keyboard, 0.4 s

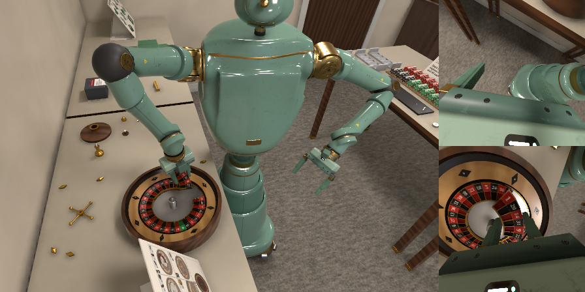R -117 791 672, 10 99 8, 83 -12 55, 45. L 358 828 694, -54 77 -34, -53 -1 85, 110. Base. Camera 1754, 2 68 73, 100 -3 0

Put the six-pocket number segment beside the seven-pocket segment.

R> d21 f11 w1 i1 q12 l1 x10
